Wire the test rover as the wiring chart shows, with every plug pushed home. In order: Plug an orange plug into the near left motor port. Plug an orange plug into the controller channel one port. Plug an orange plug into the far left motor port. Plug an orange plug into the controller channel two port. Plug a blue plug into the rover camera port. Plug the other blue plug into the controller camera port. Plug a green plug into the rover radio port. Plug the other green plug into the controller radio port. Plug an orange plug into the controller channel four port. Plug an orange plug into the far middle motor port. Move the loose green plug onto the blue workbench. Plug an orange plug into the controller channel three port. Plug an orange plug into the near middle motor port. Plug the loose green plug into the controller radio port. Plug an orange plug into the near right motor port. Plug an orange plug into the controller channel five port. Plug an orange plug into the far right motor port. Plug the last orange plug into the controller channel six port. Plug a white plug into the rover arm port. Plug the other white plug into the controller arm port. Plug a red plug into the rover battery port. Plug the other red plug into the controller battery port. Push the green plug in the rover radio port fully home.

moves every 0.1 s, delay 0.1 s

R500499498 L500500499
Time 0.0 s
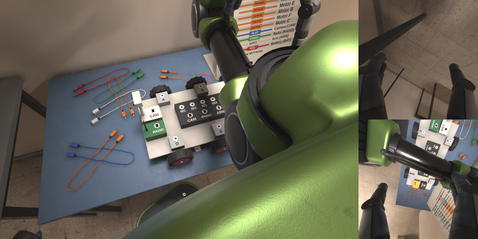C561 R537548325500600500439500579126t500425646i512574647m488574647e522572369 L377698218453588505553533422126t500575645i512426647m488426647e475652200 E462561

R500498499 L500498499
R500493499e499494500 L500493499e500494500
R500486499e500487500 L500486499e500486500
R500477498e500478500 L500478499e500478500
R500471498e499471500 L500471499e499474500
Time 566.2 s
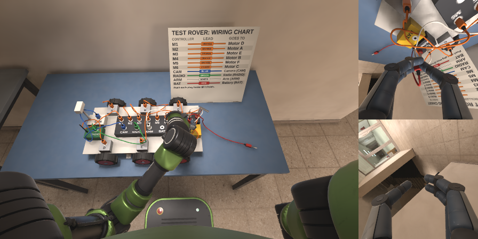C560 R713611257587544522451578538027t500478646i512521647m488521647e587651248 L508660338535580549436481575000t500510645i512502642m488487646e443657244 E499560

L499525498
L499524499
L498521499
L498516500
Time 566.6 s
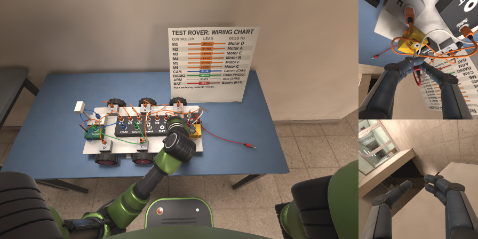C560 R713611257587544522451578538027t500478646i512521647m488521647e587651248 L508668338535580549436482575000t500510645i512502642m488487646e441657242 E499560

L497511502
L495506507
L492502511
L490499514
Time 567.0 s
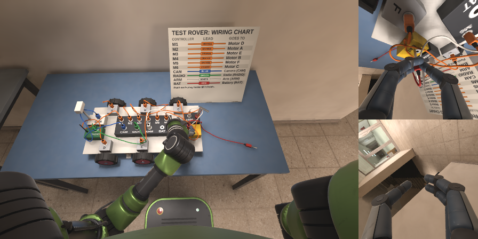C560 R713611257587544522451578538027t500478646i512521647m488521647e587651248 L507671338535580549436482575000t500510645i512502642m488487646e440657241 E499560

L490498516
L490499517
L490499517
L490500515
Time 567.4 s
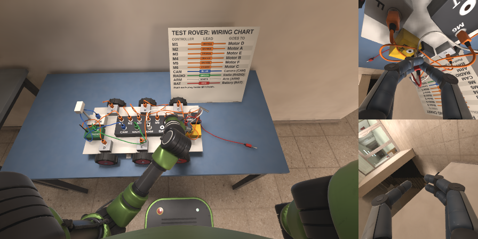C560 R713611257587544522451578538027t500478646i512521647m488521647e587651248 L504671344535580549436482575000t500510645i512502642m488487646e442657243 E499560

L492500511
L494499507
L498499502
L502499497
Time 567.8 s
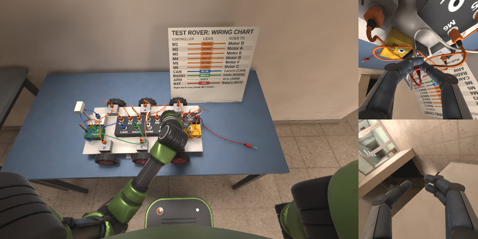C560 R713611257587544522451578538027t500478646i512521647m488521647e587651248 L502671348535580549436482575000t500510645i512502642m488488646e443657243 E499560

L507499493
L511500489
L513500488
L514500488
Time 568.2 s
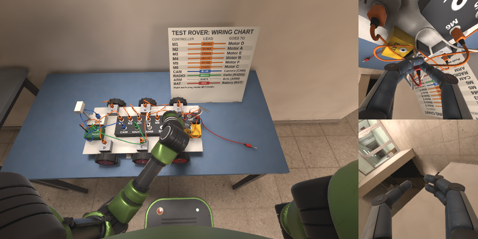C560 R713611257587544522451578538027t500478646i512521647m488521647e587651248 L505671346535580549436482575000t500510645i512502642m488488646e443657243 E499560

L514499490
L512499492
L509499494
L505500496
